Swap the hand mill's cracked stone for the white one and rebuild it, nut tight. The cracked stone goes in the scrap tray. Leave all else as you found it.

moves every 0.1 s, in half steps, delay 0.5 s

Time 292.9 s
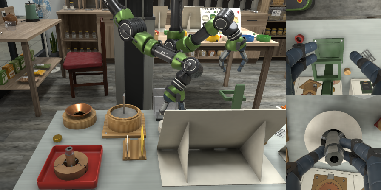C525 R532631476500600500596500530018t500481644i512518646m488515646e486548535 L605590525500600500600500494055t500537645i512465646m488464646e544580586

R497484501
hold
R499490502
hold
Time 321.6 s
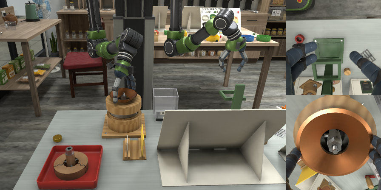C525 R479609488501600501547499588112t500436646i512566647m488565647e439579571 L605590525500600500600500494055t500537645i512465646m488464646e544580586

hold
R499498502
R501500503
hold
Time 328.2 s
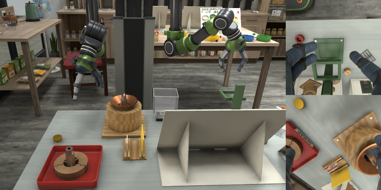C525 R443599473500600500549500587126t500424645i512575646m488574646e436579565 L604590525500600500600500494055t500537645i512465646m488464646e544580586

R436554475500502500500
R438558474
R445556478499502502500
R455552482499502502500
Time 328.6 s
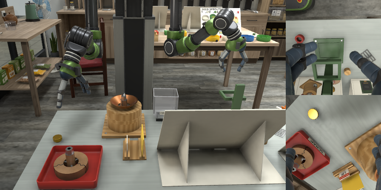C525 R429604467500600500551500586126t500424645i512575646m488575646e433578563 L604590525500600500600500494055t500537645i512465646m488464646e544580586

R468542490
R478530494
R489516498
R496506500
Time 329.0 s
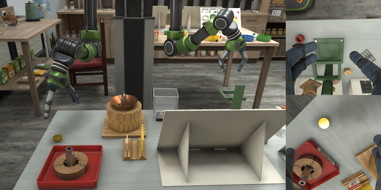C525 R418613462500600501551499586126t500424646i512574646m488575647e431578561 L604590525500600500600500494055t500537645i512465646m488464646e544580586

hold
R499500502
hold
hold
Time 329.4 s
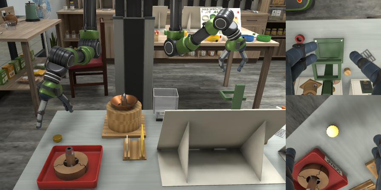C525 R412621459500600501552500585126t500424646i512574646m488575647e430577559 L604590525500600500600500494055t500537645i512465646m488464646e544580586

hold
hold
hold
hold
hold
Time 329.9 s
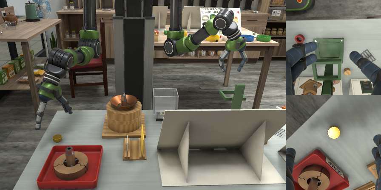C525 R411622459500600500552500585126t500424646i512574646m488575647e430577559 L604590525500600500600500494055t500537645i512465646m488464646e544580586

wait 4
L487500499500502500500
L469502493
L446506488503504499500
L429508485503506499500
L419514483503508499500
L415518481504510500500
L418526481504510500500
L421532480504512500500
L426538479504512500500
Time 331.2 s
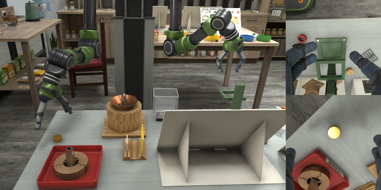C525 R411622459500600500552500585126t500424646i512574646m488575647e430577559 L600590524500600500600500492055t500537645i512465646m488464646e543580587

L430544476504512500500
L436552478504512500500
L442560479504512500500
L449566483506512501500
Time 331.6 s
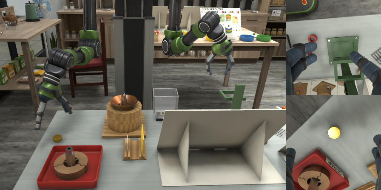C525 R411622459500600500552500585126t500424646i512574646m488575647e430577559 L586593521501600503599499487055t500537645i512465646m488464646e541580592

L454572486504512500500
L465576488504512500500
L475582492504510500500
L485584493503508499500
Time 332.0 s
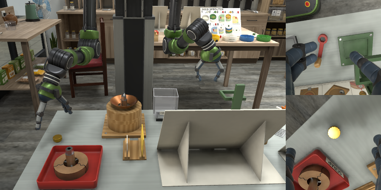C525 R411622459500600500552500585126t500424646i512574646m488575647e430577559 L574601517502600506598499480055t500537645i512465646m488464646e541580595

L491586495503506499500
L497578498
L499566497500504500500
L501550498
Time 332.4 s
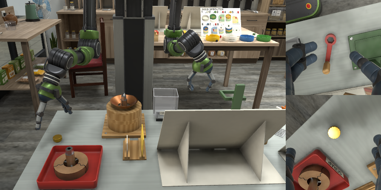C525 R411622459500600500552500585126t500424646i512574646m488575647e430577559 L566613514503600509596500473055t500537645i512465646m488464646e542580597

L500536500
L500520500
hold
hold
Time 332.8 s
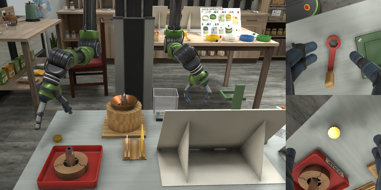C525 R411622459500600500552500585126t500424646i512574646m488575647e430577559 L564627513504599512595500469055t500537645i512465646m488464646e542579597

L501500503
hold
hold
hold
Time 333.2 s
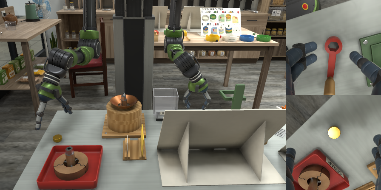C525 R411622459500600500552500585126t500424646i512574646m488575647e430577559 L564634512504599512595500468055t500537645i512465646m488464646e542579598

hold
L499504502
L499508502t500499500i500501500m500501500
L501512503
L501514503
L502514504
L502514504
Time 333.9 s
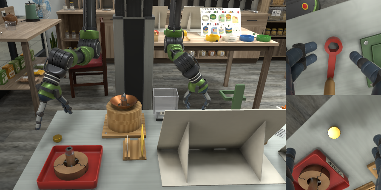C525 R411622459500600500552500585126t500424646i512574646m488575647e430577559 L564635512504599511595500468055t500537645i512465646m488464646e542579598

L502512504t500499500
L502512504
L502514504
L502514504
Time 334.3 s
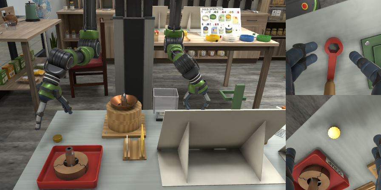C525 R411622459500600500552500585126t500424646i512574646m488575647e430577559 L564637512504599511595500468054t500536645i512465646m488465647e542579598

L502514504
L501514503i500501500m500501500
L501514503
L502514504
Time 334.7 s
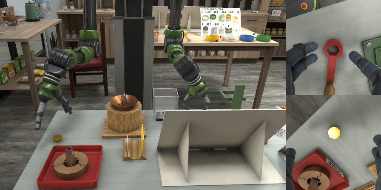C525 R411622459500600500552500585126t500424646i512574646m488575647e430577559 L565639513504599511595500468053t500536645i512465646m488465647e542579598

L502514504
L502512504
L502510504
hold
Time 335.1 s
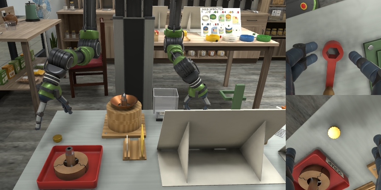C525 R411622459500600500552500585126t500424646i512574646m488575647e430577559 L565642513504599511595500468053t500535645i512465647m488465647e542579598

hold
hold
Lt500499500i500501500m500501500
Lt500495500i500505500m500505500
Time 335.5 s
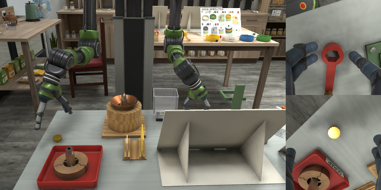C525 R411622459500600500552500585126t500424646i512574646m488575647e430577559 L565644513504599511595500468052t500535645i512466647m488466647e542579598

hold
Lt500495500i500505500m500505500
Lt500495500i500505500m500505500
Lt500495500i500505500m500505500
Lt500495500i500505500m500505500
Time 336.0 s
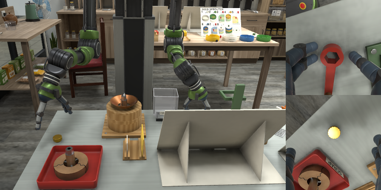C525 R411622459500600500552500585126t500424646i512574646m488575647e430577559 L565645513504599511595500468052t500535645i512466647m488466647e542579598

Lt500495500i500505500m500505500
Lt500495500i500505500m500502500
Lt500501500i500505500m500500499
Lt500501500i500505500
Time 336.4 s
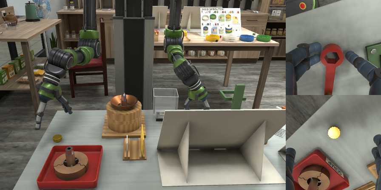C525 R411622459500600500552500585126t500424646i512574646m488575647e430577559 L565645513504599511595500468040t500529645i512472647m488472647e542579598

Li500505500m500501500
Li500505500m500500501
Lt500493498i500503498m500504499
Lt500486496i500507497m500509498
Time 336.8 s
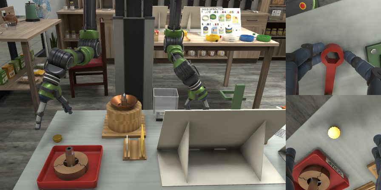C525 R411622459500600500552500585126t500424646i512574646m488575647e430577559 L565645513504599511595500468032t500525646i512478647m488474647e542579598

Lt500485495i500508497m500509497
Lt500485495i500510497m500511497
Lt500484494i500512496m500515495
L500496500i500510496m500517495
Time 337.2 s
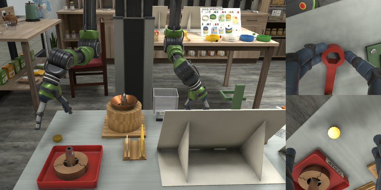C525 R411622459500600500552500585126t500424646i512574646m488575647e430577559 L565645513504599511595500468032t500527646i512482647m488474647e542579598

L500490500t500484494i500511496m500518494
L500484500i500510496
L501478503
L501472503
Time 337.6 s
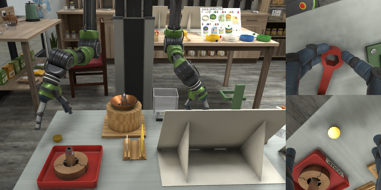C525 R411622459500600500552500585126t500424646i512574646m488575647e430577559 L565645513504599511595500468024t500521644i512485645m488475646e542579598

L501468503
L499466502
L499468502500502500500t500482493i500509497m500521493
L499478502t500480492i500511496m500523492
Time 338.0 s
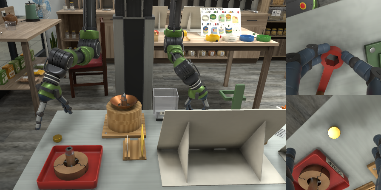C525 R411622459500600500552500585126t500424646i512574646m488575647e430577559 L565643513504599511595500468023t500521644i512486645m488475646e542579598

Lt500478490i500513495m500525491
hold
hold
hold
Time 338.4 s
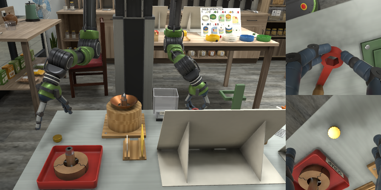C525 R411622459500600500552500585126t500424646i512574646m488575647e430577559 L566638513504599511595500468021t500520644i512488644m488475646e542579599

hold
hold
hold
hold
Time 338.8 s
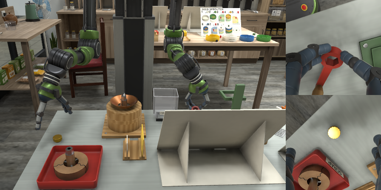C525 R411622459500600500552500585126t500424646i512574646m488575647e430577559 L565636513504599512595500468021t500519643i512488644m488475646e542579599

hold
Lt500479491m500526490
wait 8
Li500512496
hold
hold
hold
hold
Lt500479492m500527489
hold
hold
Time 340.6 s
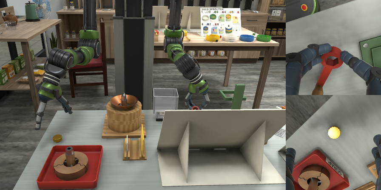C525 R411622459500600500552500585126t500424646i512574646m488575647e430577559 L565636513504599512595500468021t500519643i512488645m488475646e542579599

hold
hold
hold
hold
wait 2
